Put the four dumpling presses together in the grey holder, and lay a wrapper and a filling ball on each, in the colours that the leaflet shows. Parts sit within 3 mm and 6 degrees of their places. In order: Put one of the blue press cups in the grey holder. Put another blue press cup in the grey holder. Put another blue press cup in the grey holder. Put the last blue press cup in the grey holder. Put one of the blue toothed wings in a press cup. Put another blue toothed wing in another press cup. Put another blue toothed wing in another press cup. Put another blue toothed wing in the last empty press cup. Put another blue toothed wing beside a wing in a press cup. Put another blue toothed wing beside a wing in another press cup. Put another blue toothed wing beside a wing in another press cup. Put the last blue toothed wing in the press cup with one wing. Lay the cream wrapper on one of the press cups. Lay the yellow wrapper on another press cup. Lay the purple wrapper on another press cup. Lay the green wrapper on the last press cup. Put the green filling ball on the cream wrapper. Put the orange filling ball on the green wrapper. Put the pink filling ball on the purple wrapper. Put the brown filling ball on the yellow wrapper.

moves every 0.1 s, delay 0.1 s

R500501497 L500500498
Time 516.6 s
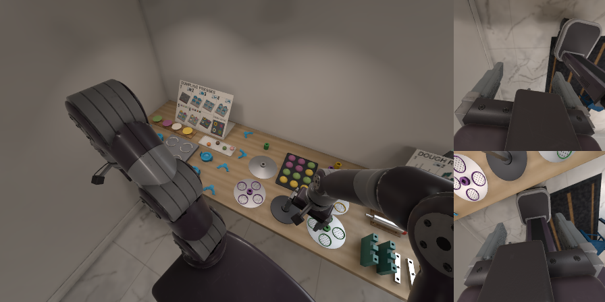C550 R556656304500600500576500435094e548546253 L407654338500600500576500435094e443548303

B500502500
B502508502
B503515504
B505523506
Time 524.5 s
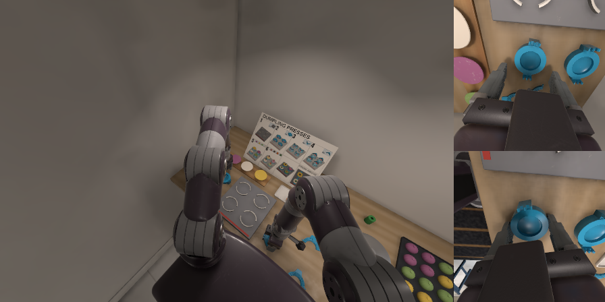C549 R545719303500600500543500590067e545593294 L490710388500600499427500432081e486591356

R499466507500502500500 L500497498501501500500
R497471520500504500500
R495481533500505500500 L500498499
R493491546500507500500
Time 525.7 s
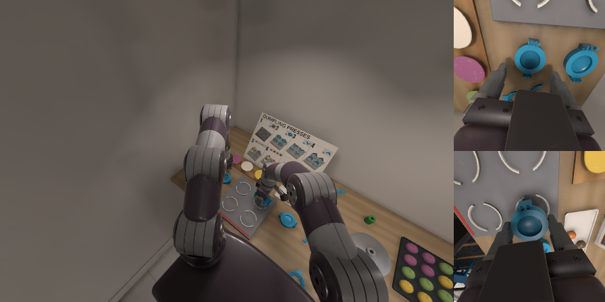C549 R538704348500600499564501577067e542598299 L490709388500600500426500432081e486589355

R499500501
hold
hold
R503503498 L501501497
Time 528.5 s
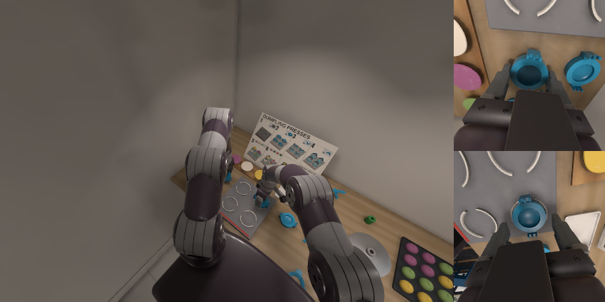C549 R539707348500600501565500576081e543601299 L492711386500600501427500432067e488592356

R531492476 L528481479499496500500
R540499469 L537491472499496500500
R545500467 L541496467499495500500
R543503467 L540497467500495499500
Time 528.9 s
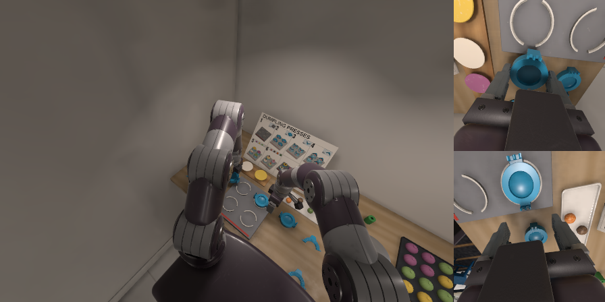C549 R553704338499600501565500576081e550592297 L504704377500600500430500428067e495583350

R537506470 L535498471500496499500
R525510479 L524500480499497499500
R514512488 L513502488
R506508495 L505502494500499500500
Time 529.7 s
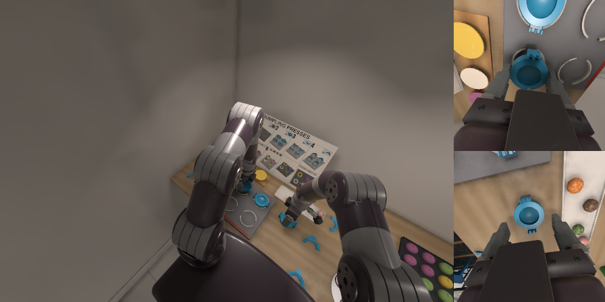C549 R567709327500600500565500576081e561590294 L517705366500600500435500424067e507582344

hold
R500507499e501505506 L499503501e500501499
R500514498 L498507503500500499500
R501518498 L499513503502500497500
R501517498 L499517501505500496500
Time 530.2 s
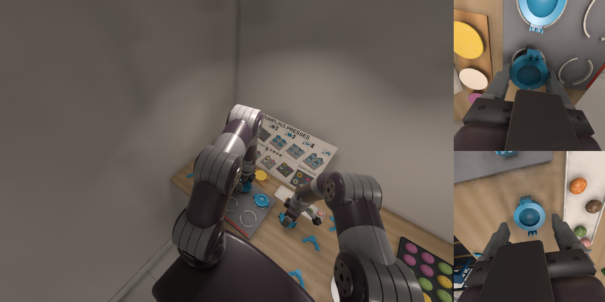C549 R567713327500600500565500576081e562594296 L517707367500600500435500424067e506584345

R500512499 L499513500506500495500
R500507499 L499508499506500495500
R500505499 L498504497504500497500
R500504498 L497502496
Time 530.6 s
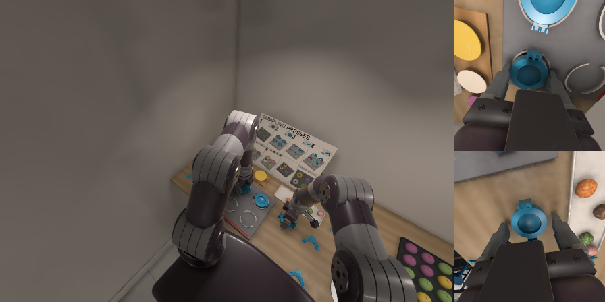C549 R567719327500600500565500576081e562598297 L516713368507600507435510424067e504589344

R500503499 L499502498498500502500
R500502500 L500503499495500505500
R500502500 L501504500494500505500
R500501499500500500475 L501504500495500504514
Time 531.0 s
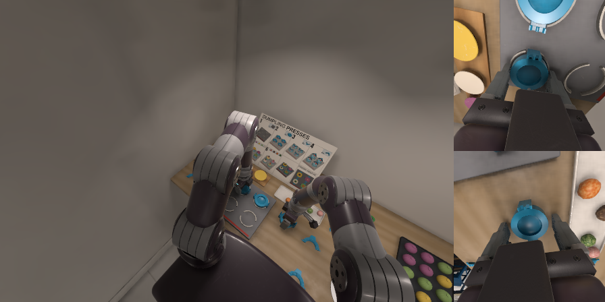C549 R567721327500600500565500576081e562600298 L516714368505600505435507424067e506590348

L500501499497500503500
hold
hold
R500498499 L500497499
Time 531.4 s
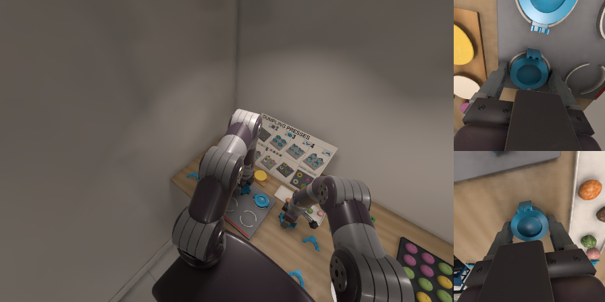C549 R567721327500600500565500576067e562600298 L516716368500600500435500424081e508591350

R500490499 L500490499
R500480499 L499482499
R497470499 L496474499
R491465499 L490473498
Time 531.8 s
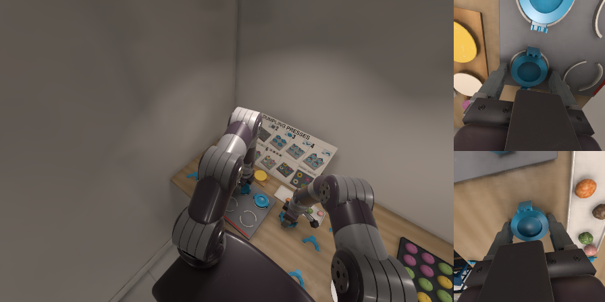C549 R567718327500600500565500576067e562597296 L516712368500600500435500424081e507588348

R478470500 L478481498500499500500
R464480500 L465492497
R450491501 L454498495500498500500
R442497501 L447499494
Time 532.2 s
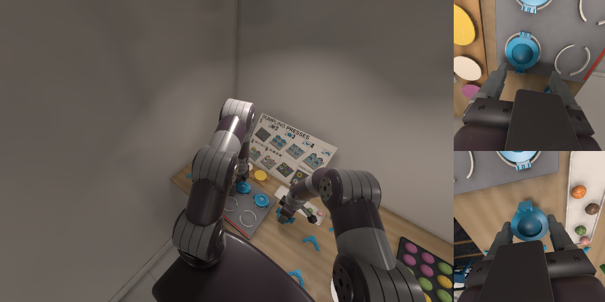C549 R558706327500600501565499576067e555587295 L507705368500600500436500424081e499580348

R438499500 L445499494500498501500
R439499499 L446500494
R445499499 L452502495500499501500
R453499499 L459506496500499500500
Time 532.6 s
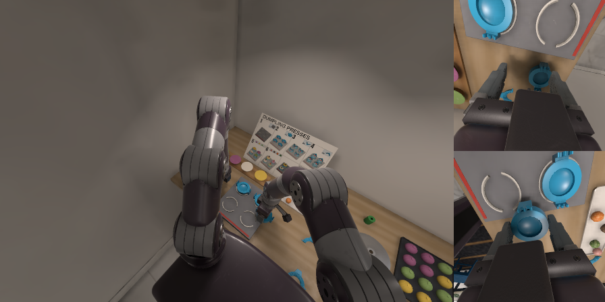C549 R534705328501600500565499576067e539587294 L485705366501600500438500422081e484579350

R468501499 L473511497
R481502499 L485512498
L494508498
R498500499
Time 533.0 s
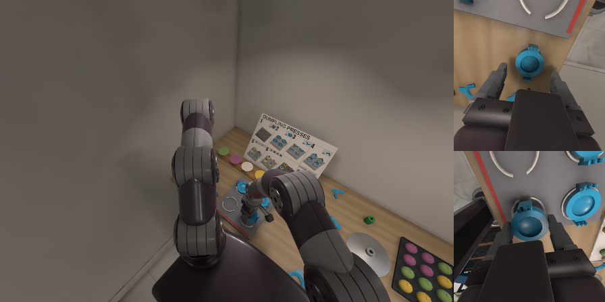C549 R520706328500600500565500576067e530589293 L473709365501600500438500421081e474583352

hold
hold
R501511500503500498500 L499509499
R503522501505500496500 L498517500
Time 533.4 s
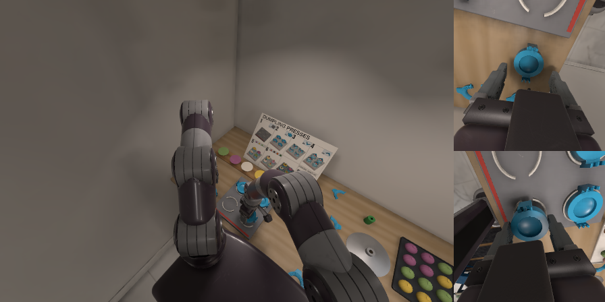C549 R519706328500600500565500576067e529589293 L472709365501600500438500421081e473583352

R503521500506500495500 L499520500
R501511499506500495500 L500517500
R499505497 L500513499
R498502496 L500509498
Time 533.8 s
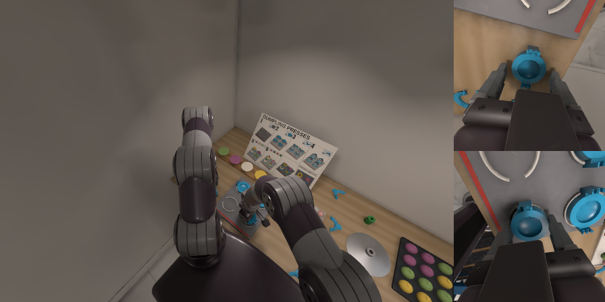C549 R520714328506600507565490575067e526594293 L472717365500600499438500421081e473591354

R499503497498500502500 L500505499
R500503499495500504500 L501503500
R501504500494500505500 L501502500
R501503501495500505514 L500502499500500501475
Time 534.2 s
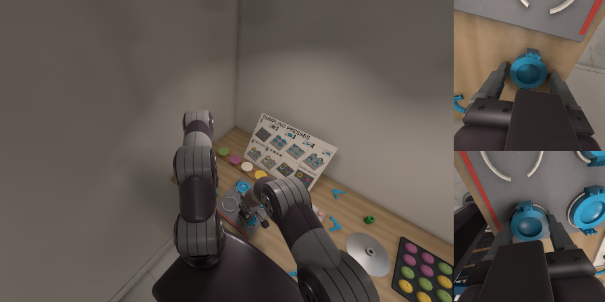C549 R520715328504600505565493576067e527596294 L472721365500600500438500421081e473594355

hold
hold
hold
R500497498500500500500 L500498499
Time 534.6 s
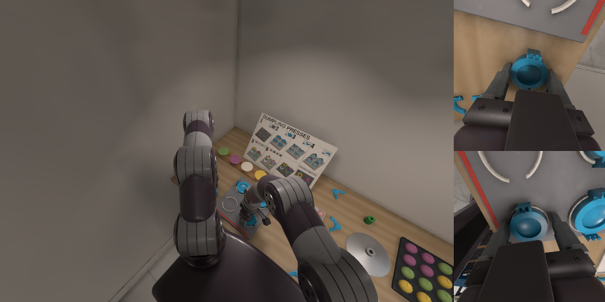C549 R520716328500600500565500576081e529598295 L472721365500600500438500421067e473595355

R500490498 L500490499
R501482498 L501480499
R503476493500498500500 L502469498500500500500
R508475486500495500460 L503464496
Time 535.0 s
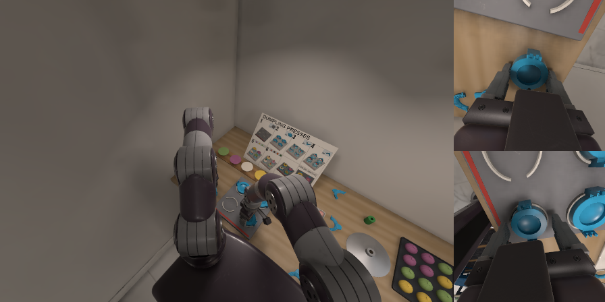C549 R520712328500600500565500576081e529594294 L472717365500600500438500421067e473591355

R518482474500489500460 L508469492e507473485
R528491461500483500461 L514480489e512483487
R535497453500480500500 L521490485500501500500
R538499450499478500500 L526496481
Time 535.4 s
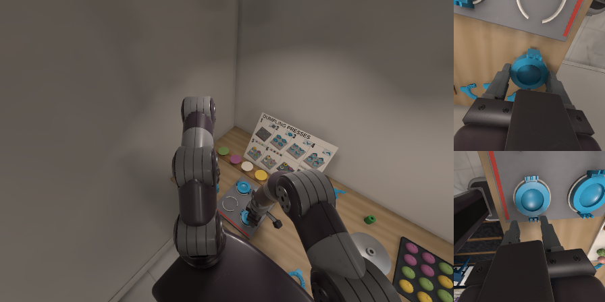C549 R527704318500600501553500585032e534583291 L476705363500600500438500421067e476578350

R539500448499476499500 L529499479500501500500
R539499447500476499500 L529499478500502500500
R539499446500477500500 L529498478
R539500447499477500500 L527498479
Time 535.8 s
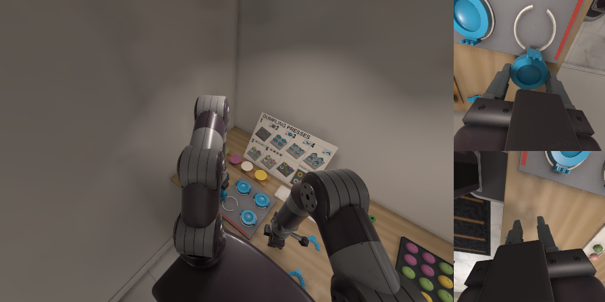C549 R542704297500600501523499597030e543577287 L487704355500600500437500423067e486577348

R536507451499478499500 L524499482500501500500
R531515458500481499500 L519499486
R522518470500486499500 L512501491
R514517481499492498500 L506501495499501499500
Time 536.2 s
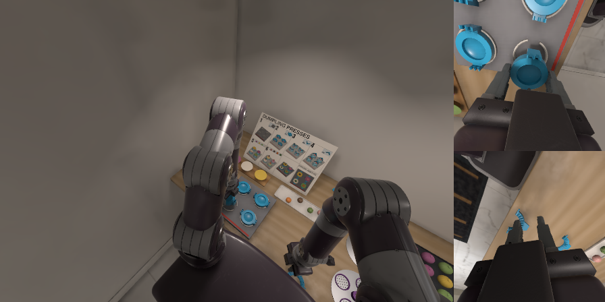C549 R557707278499600501492499600030e559580284 L496704348499600501436500423067e496577345

R506511490 L502501497
R501504496500499499500
hold
R500499499 L500499499
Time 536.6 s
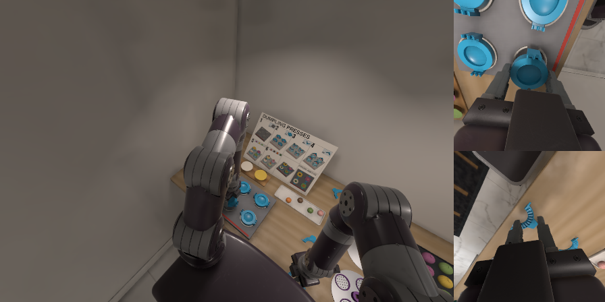C549 R560712273500600500484500599030e563586284 L498705346500600500435500424067e497577344

R501501499 L500501499501500500500
R501508500 L500512500503500498500
R500515500 L500522499505500496500
R500518500 L500520499506500495500
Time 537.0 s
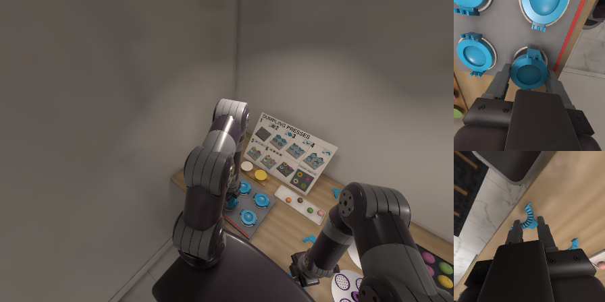C549 R561713273500600500484500599030e564587285 L498707347501600501435502424067e497580345

R500516499 L499511499506500495500
R500512498 L498505497504500497500
R499509497 L498502496
R500506498 L499502498498500502500
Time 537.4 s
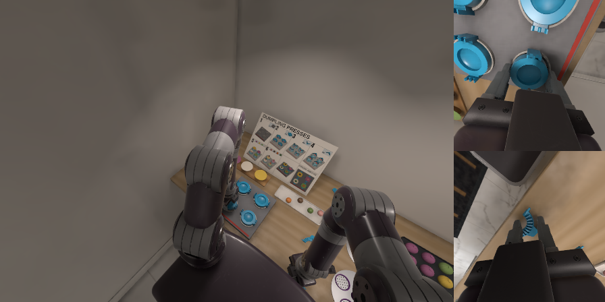C549 R561720273500600500484500599030e564595287 L498713346507599508435511424067e495586347

R500504499 L501503500495500505500
R501502499 L501503500494500506500
R500501499500500500478 L502501500495500504514
R500500499 L501500500497500502500
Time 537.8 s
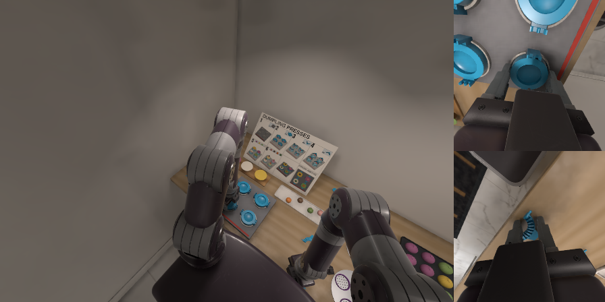C549 R561722273500600500484500599030e564597288 L498714346502600503435503424067e498587348

hold
hold
R500498499 L500498499
R500490498 L500491498
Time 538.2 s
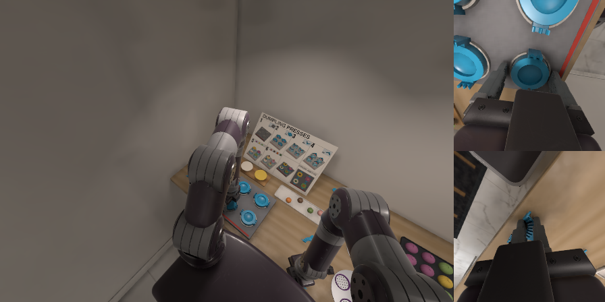C549 R561722273500600500484500599017e564597288 L498715346500600500435500424081e498588348

R499479498500501500500 L500482498
R498468500500503500500 L499476500500499500500
R496463503500508500500 L496475502500498500460
R492467509500519500500 L490483507500495500460
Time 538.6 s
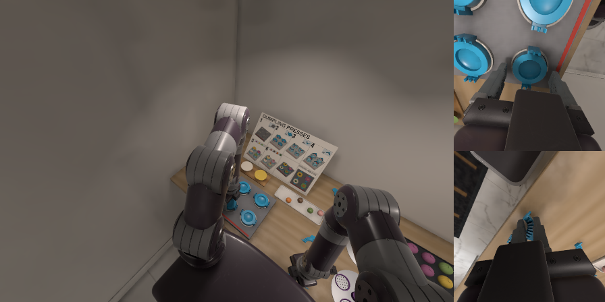C549 R560715273500600500486500599017e563589286 L498709346500600500435500424081e497581345

R488476516500531501500 L485493512500491500460
R484487523500541501500 L479499518500487500479
R483495528500546501500 L474499522500484500500
R483499529500548500500 L469499524500482500500
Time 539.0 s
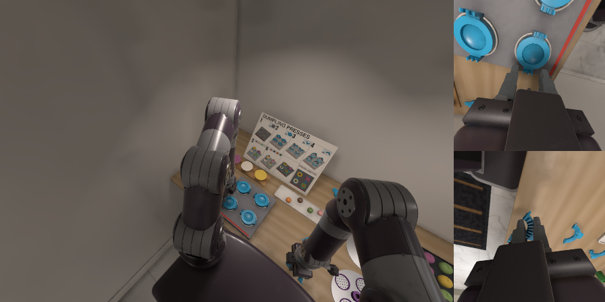C549 R556704280500600501527499596017e556577283 L492704352500600500445500416032e491578346

R484499530500549500500e484501507 L467498525500481500500
R484499530500549501500e486501512 L466498525500481500500e482501503
R484499531501549501500e493501507 L467498526501480500500e473504507
R484499531501549501500 L466499527501480500500
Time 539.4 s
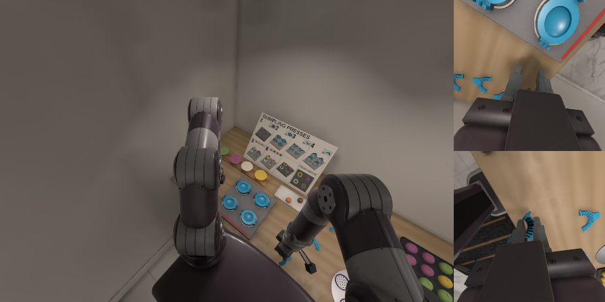C549 R549704292501600500583500555017e549578286 L479704362500600499469499405030e479579348

R482498532501549500500 L466499527500480500500
R481499530500549500500 L466499526500480501500
R480499528500548499500 L467498527501480501500
R478499526501549500500 L467498526501480501500
